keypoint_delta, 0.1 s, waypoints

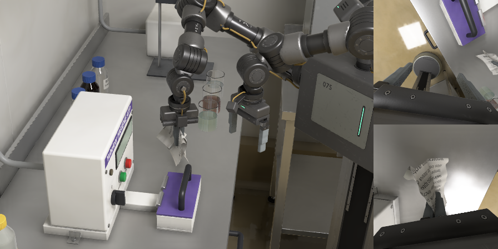R 0 1051 1660, 0 100 0, 97 0 24, 2. L 191 916 1473, 0 100 0, -60 0 80, 110. Camera 1135, 1 51 86, 100 -3 0

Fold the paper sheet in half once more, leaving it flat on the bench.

R512501502485497490474500492 L501501500
